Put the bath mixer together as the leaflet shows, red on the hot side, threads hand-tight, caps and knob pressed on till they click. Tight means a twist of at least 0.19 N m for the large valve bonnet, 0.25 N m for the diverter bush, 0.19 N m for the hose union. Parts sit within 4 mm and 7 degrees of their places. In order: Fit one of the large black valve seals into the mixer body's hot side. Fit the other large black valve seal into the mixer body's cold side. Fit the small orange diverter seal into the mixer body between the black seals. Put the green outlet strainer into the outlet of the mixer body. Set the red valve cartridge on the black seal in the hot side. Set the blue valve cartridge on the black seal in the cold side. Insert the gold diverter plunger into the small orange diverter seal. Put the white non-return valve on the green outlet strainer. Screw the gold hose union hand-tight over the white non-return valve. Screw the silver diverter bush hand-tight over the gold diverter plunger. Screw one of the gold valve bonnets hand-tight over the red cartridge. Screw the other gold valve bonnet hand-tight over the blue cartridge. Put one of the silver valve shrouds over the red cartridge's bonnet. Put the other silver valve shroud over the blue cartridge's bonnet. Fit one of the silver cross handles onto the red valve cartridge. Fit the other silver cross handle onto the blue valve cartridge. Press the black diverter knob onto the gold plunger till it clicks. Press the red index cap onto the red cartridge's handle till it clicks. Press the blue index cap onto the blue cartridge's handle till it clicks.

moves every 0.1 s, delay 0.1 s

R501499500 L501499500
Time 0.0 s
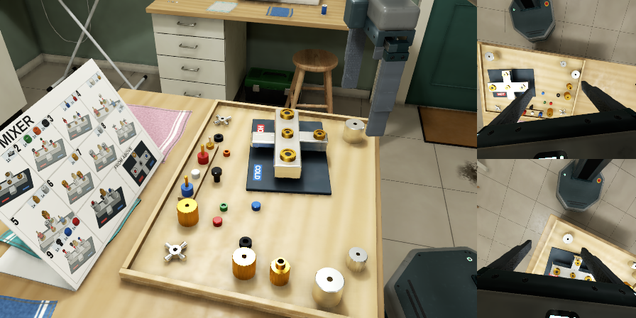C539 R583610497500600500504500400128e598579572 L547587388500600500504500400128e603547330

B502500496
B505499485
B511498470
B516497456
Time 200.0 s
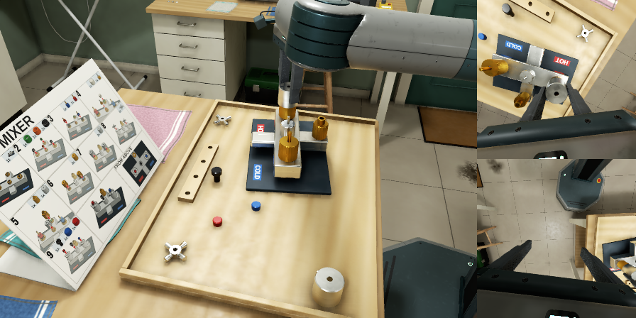C539 R596610557500600500457500410128e644580616 L533640487500600500465500594051e533563403

L501503500
L500504500
L500504500
L500504499
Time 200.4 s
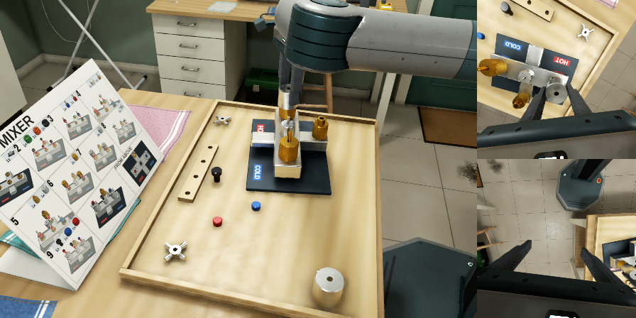C539 R596610557500600500457500410128e644580616 L533642488500600500465500594051e533564403

L501504499
L501504498
L501504499
L501503499
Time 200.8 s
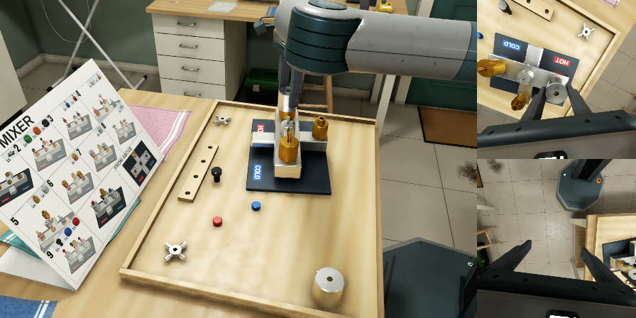C539 R596610557500600500457500410128e644580616 L533643487500600500465500594051e533565403

L500504499
L500504499
L501505499
L501506499
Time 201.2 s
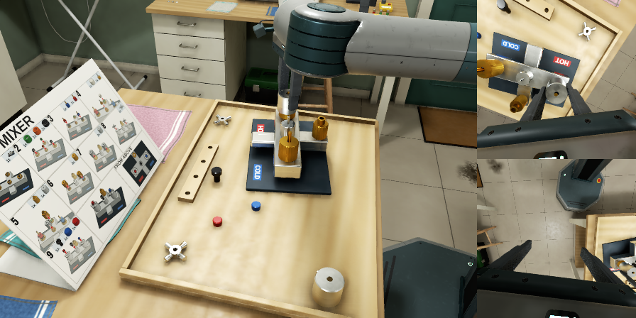C539 R596610557500600500457500410128e644580616 L533645487500600500465500594051e532566403

L501506499
L501506499
L501506499
L501506499
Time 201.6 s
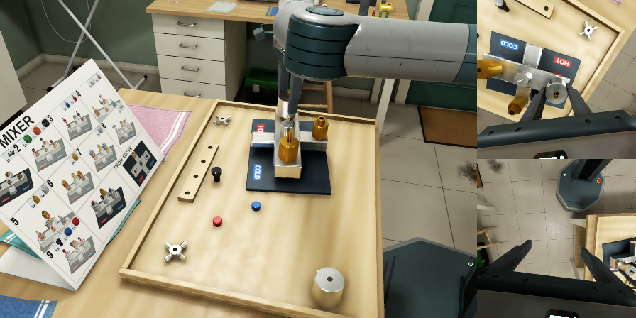C539 R596610557500600500457500410128e644580616 L533648487500600500465500594051e532567403

L501506500
L501505500
L501503500
hold
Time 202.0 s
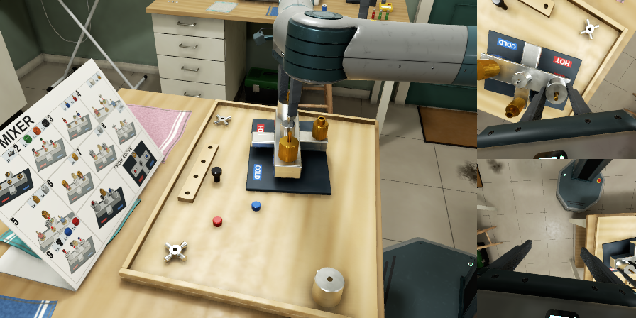C539 R596610557500600500457500410128e644580616 L533650487500600500465500594051e532569403

hold
L501499499
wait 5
L500499500500500500517
hold
hold
